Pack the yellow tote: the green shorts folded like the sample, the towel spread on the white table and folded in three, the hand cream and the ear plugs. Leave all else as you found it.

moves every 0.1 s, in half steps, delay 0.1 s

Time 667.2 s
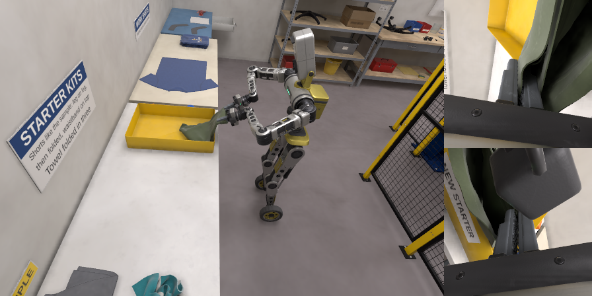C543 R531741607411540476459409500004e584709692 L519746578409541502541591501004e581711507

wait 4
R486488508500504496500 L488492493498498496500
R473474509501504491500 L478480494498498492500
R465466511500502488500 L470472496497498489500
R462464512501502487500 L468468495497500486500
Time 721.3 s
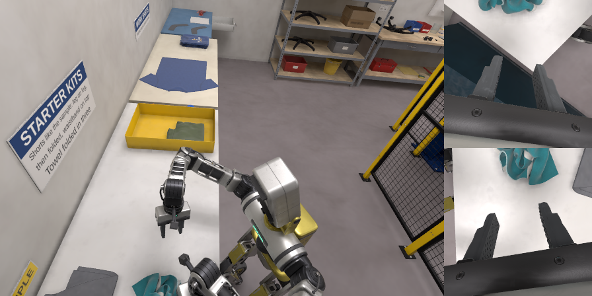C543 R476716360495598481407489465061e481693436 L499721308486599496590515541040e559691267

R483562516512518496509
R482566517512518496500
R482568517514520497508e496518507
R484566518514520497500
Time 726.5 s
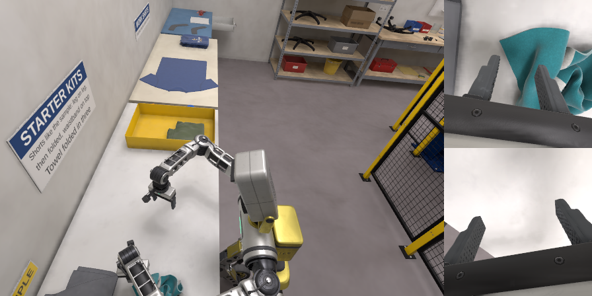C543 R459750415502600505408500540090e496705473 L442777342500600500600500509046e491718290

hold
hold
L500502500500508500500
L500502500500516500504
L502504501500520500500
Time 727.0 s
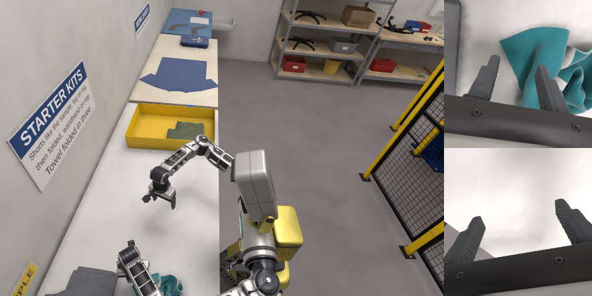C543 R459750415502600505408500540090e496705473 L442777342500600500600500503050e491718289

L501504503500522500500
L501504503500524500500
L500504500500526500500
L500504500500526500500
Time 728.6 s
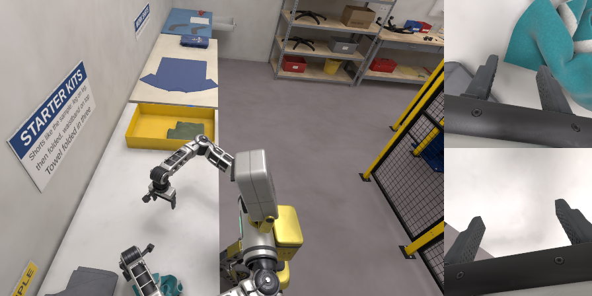C543 R459750415502600505408500540090e496705473 L443782343500600500564500423050e491720290

L502504501500536500500
L500504500500538500500
L500506500500538500500
L502506501500536500500
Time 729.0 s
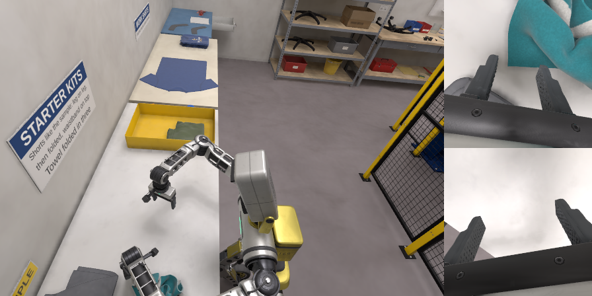C543 R459750415502600505408500540090e496705473 L443783343500600500541500409050e491721290

L502504501500536500500
L500504500500536500500
L500506500500536500500
L502506501500536500500
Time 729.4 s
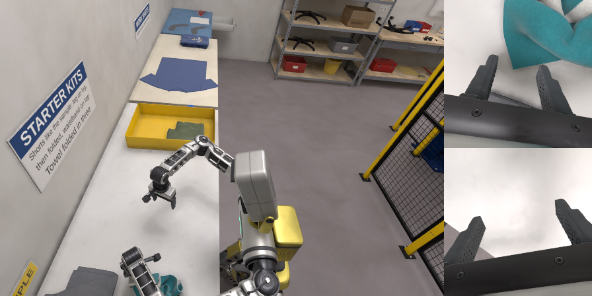C543 R459750415502600505408500540090e496705473 L443784343500600500515500401050e491722290

L502506501500536500500e500496500
L500506500500536500500
L500506500500534500500
L502508501500532500500
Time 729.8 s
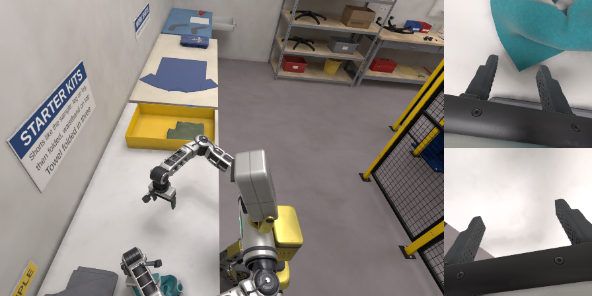C543 R459750415502600505408500540090e496705473 L443785343500600500488500401050e491722290

L503508499500532500500
L501506498500532500500
L500506500500530500500
L500508500500528500500
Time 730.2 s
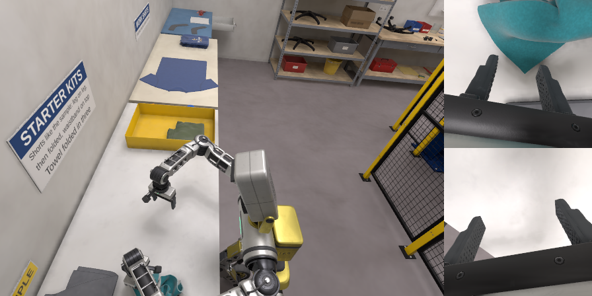C543 R459750415502600505408500540090e496705473 L443787343500600500465500406050e491723290

L500508500500528500500
L501506498500526500500
L503506499500526500500
L503506499500524500500
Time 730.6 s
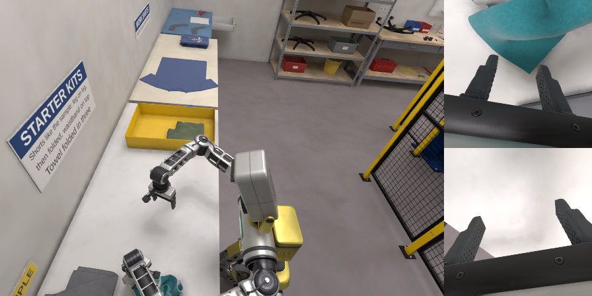C543 R459750415502600505408500540090e496705473 L444788343500600500447500415050e491724290

L500506500500522500500
L500506500500522500500e499496502
L500506500500520500500
hold
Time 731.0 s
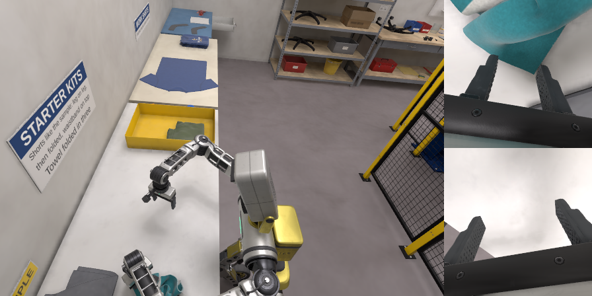C543 R459750415502600505408500540090e496705473 L444789343500600500434500425050e491723290

hold
hold
L503514499500500500500
L503528499
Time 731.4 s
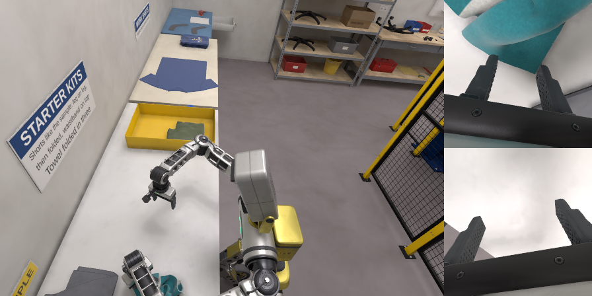C543 R459750415502600505408500540090e496705473 L444790343500600500433500426050e491724290

L503536499
L500532500
L500520500
hold
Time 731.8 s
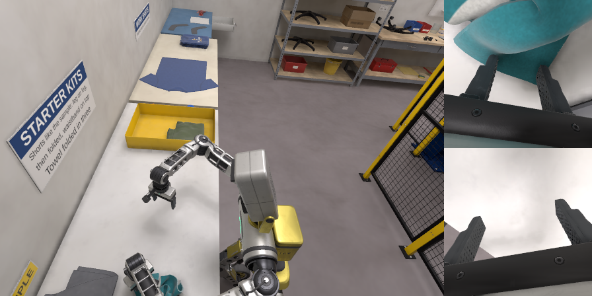C543 R459750415502600505408500540090e496705473 L444797343500600500433500426050e491727290

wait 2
L500504500
L500508500
L500512500
L500512500
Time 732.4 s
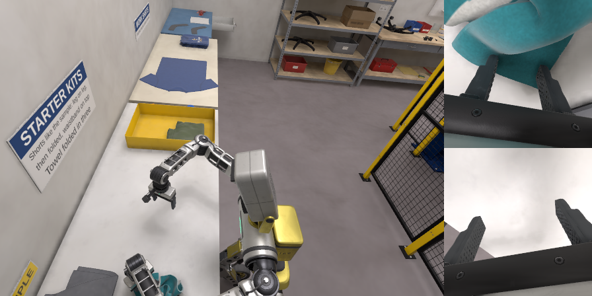C543 R459750415502600505408500540090e496705473 L444798343500600500433500426050e491728290

L500512500
L500516500
L500516500500502500500
L500514500500500500493
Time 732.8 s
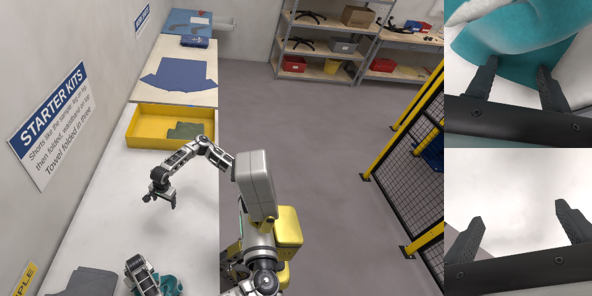C543 R459750415502600505408500540090e496705473 L444798343500600501433500426050e491728290

hold
hold
hold
L499512497499500502495
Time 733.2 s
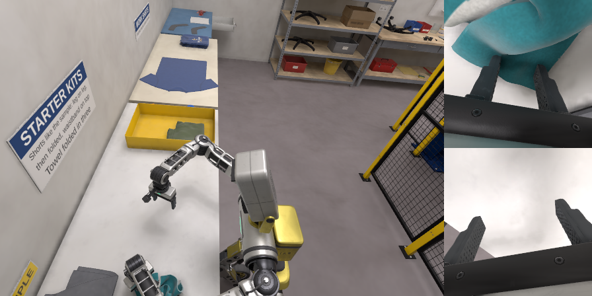C543 R459750415502600505408500540090e496705473 L444798343500600501433501426043e491729291

hold
L499512497497500501494
hold
L500512496499500502494
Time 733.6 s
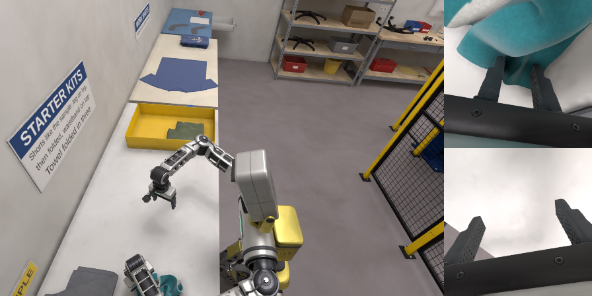C543 R459750415502600505408500540090e496705473 L444798343500600501433501426033e491729291

hold
L500514496497500501494
hold
L500512496498500499494
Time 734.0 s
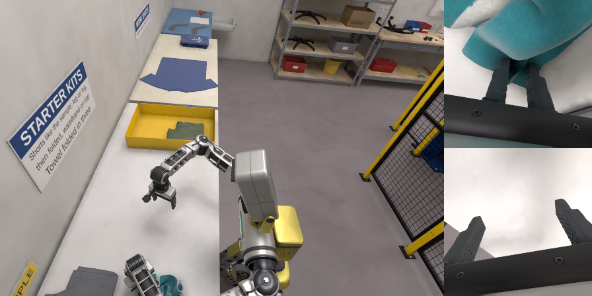C543 R459750415502600505408500540090e496705473 L444798343500600501433501426022e491729291

hold
L500514496499500502494
hold
hold
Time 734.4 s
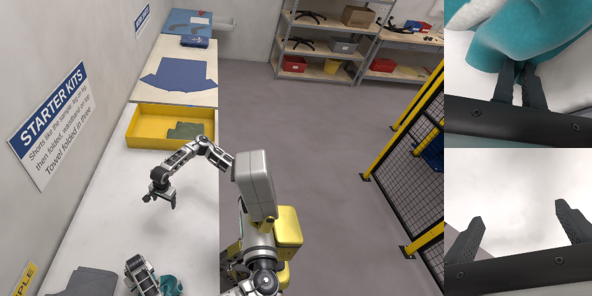C543 R459750415502600505408500540090e496705473 L444799343499600501433500426011e492729290

L499514497498500499500
L500514496498500499496
hold
hold
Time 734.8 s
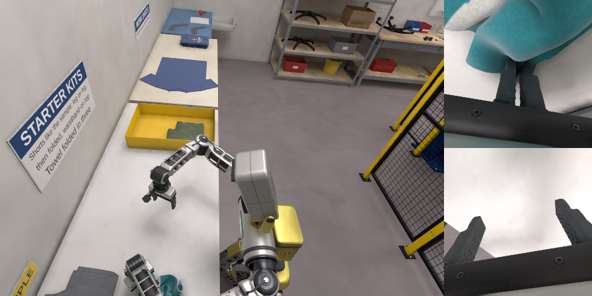C543 R459750415502600505408500540090e496705473 L444799343499600501433500426007e491729291

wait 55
R501502503497498501500 L502494497498494499500
R503504507495494501500 L504476498498490499500
R504506509493494500500 L502460501500488500500
R505506508492494502500 L503450502501486498500
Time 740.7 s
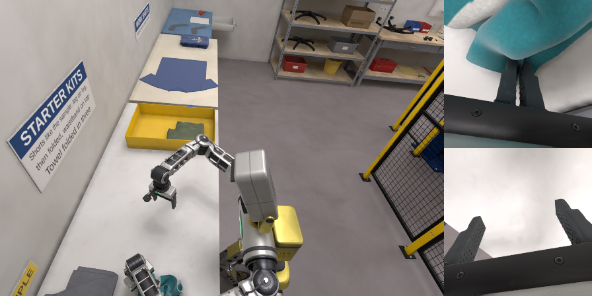C543 R459750416502600503407501538090e498706475 L444796343500600500436500423006e492727290

R506506509492492502500 L503450502499484497500
R505506510492492502500 L504452505498482499500
R505508510492492502500 L503452507500478500500
R507508511492492502500 L506452506500474500500
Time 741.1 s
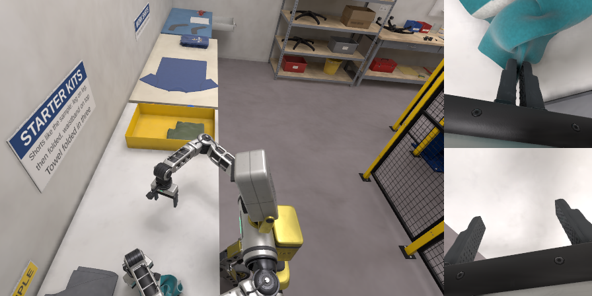C543 R460751418500600496406501533090e501708480 L445785344501600500446500416006e491722289

R507508511490490501500 L506452506500472500500
R507508511489490503500e512508512 L505452508500472500500e499472502
R509508512489490503500 L504452509500470500500e501468503
R510508511489490503500 L505454510500468500500
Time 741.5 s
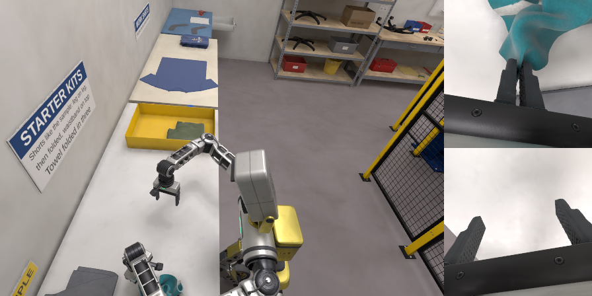C543 R462753421499599489403502526090e505711485 L446774345500600500465500406006e491716289

R510510511489490503500 L507454511498468499500
R509508512489490503500e527506526 L509450512498468499500
R511510513487490502500e526506523 L509452512501466498500
R511510513487490502500 L509450512500466500500
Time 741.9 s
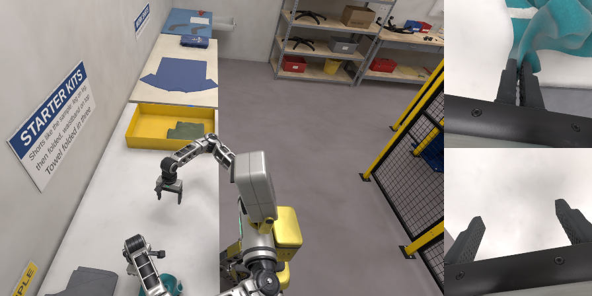C543 R464755423499598481402502518090e510713490 L448764348501600500488500401006e491710291

R512512512489488503500 L509450512500466500500
R510510511489488503500 L509446515500464500500
R512510512487488502500 L509446515502464501500
R512510512486488503500 L509444515502464504500
